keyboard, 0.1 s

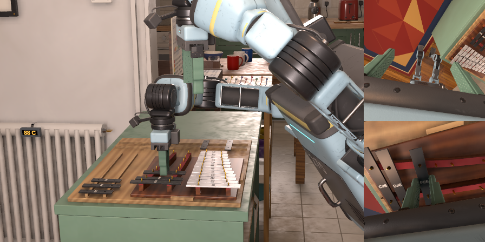R -64 546 1599, 1 100 1, 16 -1 99, 19. L 16 235 1239, 0 100 0, -15 0 99, 110. Base. Camera 600, -1 25 97, 100 3 0

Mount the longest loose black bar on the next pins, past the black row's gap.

R> z11
